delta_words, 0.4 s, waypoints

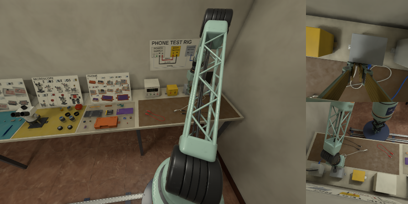R 403 769 964, 0 100 -2, 99 0 11, 12. Base. Camera 830, 0 69 72, 100 0 0

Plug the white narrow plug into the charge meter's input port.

R right 0 tipaway 0 open 12 B500500500
